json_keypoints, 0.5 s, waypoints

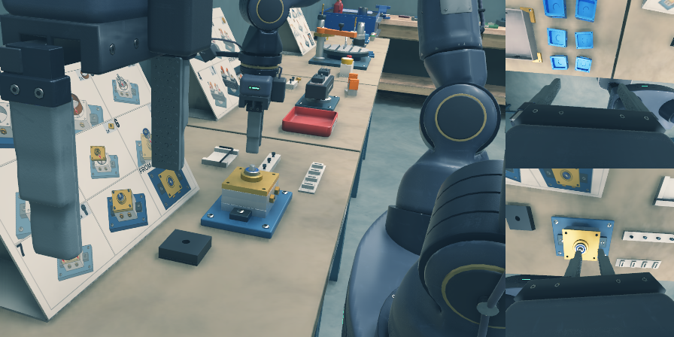R 377 -189 121, 0 0 -100, 15 -99 0, 30. L 303 385 283, 0 0 -100, 0 -100 0, 110. Base. Camera 167 624 402, 23 -90 -36, -96 -27 7
{"right": {"points": [377.1, -188.9, 241.1, 373.3, -164.5, 121.1, 381.0, -213.7, 121.1]}, "left": {"points": [303.2, 385.3, 403.4, 302.9, 320.3, 283.4, 303.0, 450.3, 283.3]}, "base": [0.0, 0.0, 0.000]}

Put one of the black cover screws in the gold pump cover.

{"right": {"points": [390.4, -282.0, 212.9, 379.6, -264.7, 92.9, 401.5, -299.6, 92.9]}, "left": {"points": [303.1, 384.9, 403.5, 302.9, 319.9, 283.5, 302.9, 449.9, 283.5]}, "base": [0.2, 0.2, 0.000]}
